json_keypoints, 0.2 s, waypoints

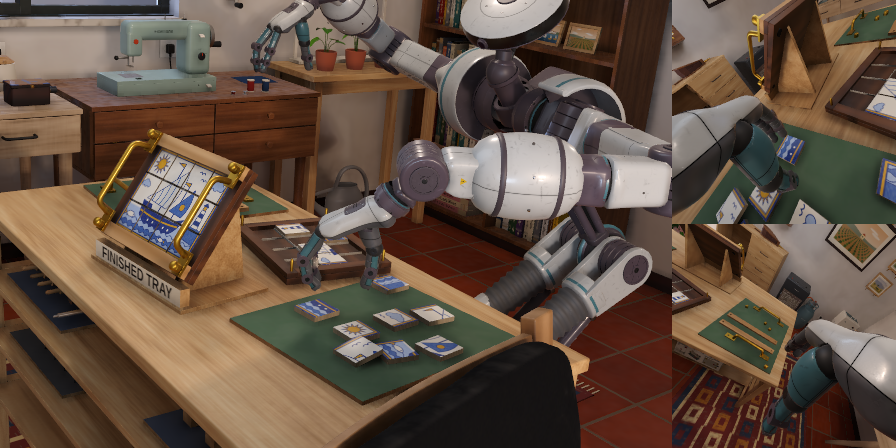R 559 -430 294, 0 0 -100, 98 21 0, 119, tips 21 -14 152, 30 130 154, 6 130 155. L 742 467 80, -4 -11 -99, -93 36 0, 67, tips 21 -14 153, 30 -102 155, 6 -102 155. Base. Camera 1341 1846 693, -37 -87 -32, -93 36 8
{"right": {"points": [559.3, -429.5, 414.5, 491.4, -444.3, 294.5, 627.4, -415.8, 294.5], "thumb": [21.3, -13.5, 151.9], "index": [29.9, 129.6, 153.6], "middle": [5.7, 130.3, 154.5]}, "left": {"points": [747.2, 480.9, 199.4, 701.3, 483.2, 80.3, 782.6, 451.4, 80.3], "thumb": [21.0, -14.2, 153.2], "index": [30.1, -101.9, 154.9], "middle": [6.2, -102.1, 154.7]}, "base": [0.0, 0.0, 0.000]}

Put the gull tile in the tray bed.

{"right": {"points": [559.6, -429.5, 414.3, 491.6, -444.2, 294.4, 627.6, -415.7, 294.2], "thumb": [21.3, -13.4, 152.0], "index": [30.0, 129.5, 153.6], "middle": [5.7, 130.2, 154.5]}, "left": {"points": [755.0, 507.5, 199.9, 709.4, 516.2, 80.9, 784.3, 471.4, 80.9], "thumb": [21.2, -14.0, 153.2], "index": [30.1, -102.1, 154.9], "middle": [6.2, -102.3, 154.7]}, "base": [0.0, -0.1, 0.000]}
